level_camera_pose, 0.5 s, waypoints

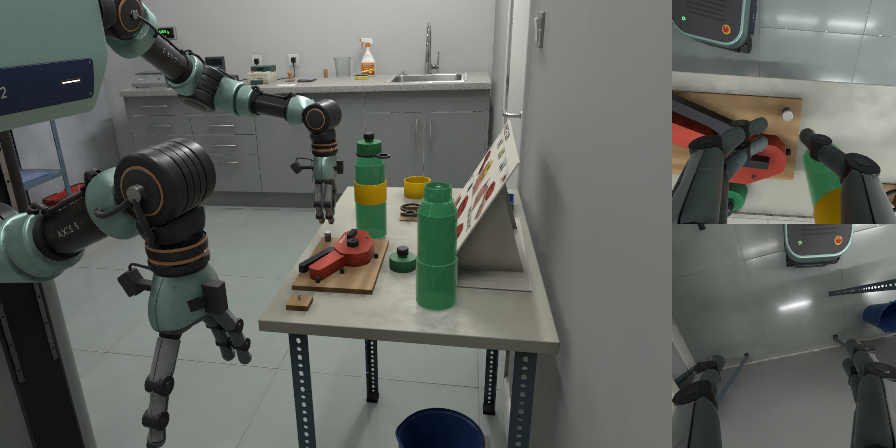R -167 373 499, 0 100 0, 37 0 93, 126, tips 0 -75 146, 12 74 147, -12 74 147. L -40 450 1256, 0 100 0, 21 0 98, 34, tips 0 26 146, 12 -26 146, -12 -26 147. Base. Camera 536, -2 36 93, 100 5 0
R458593375500600500537500593126t500500500i500500500m500500500 L490612564500600500521500598034t500500500i500500500m500500500 B500500500

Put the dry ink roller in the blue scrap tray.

L489617566500600500521500598035i500499499
